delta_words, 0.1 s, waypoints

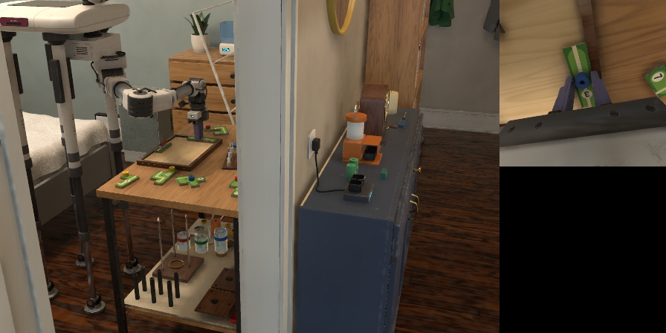R -232 806 2304, 0 100 0, 33 0 94, 28. Base. Camera 820, -1 38 92, 100 1 0

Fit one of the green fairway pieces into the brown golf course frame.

R down 1 tipaway 0 open 14 B500500500
